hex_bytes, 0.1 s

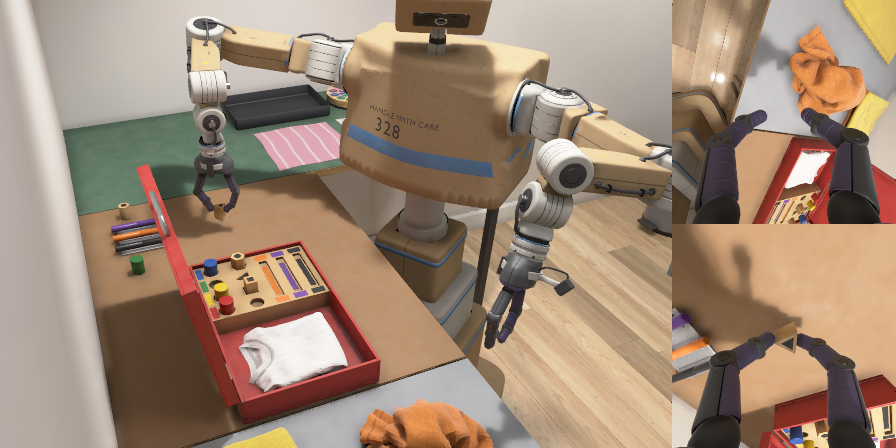R -277 839 1345, 0 100 0, 100 0 -7, 22, tips 0 -19 147, 0 20 147. L 281 758 808, -27 90 -35, -57 -44 -70, 40, tips 0 28 146, 0 -28 147. Base. Camera 905, 1 55 83, 100 -1 0

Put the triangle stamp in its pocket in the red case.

76E83C7927FE7FD786F1F800800800800800800800800800800800800AF4800800800800800800800800800
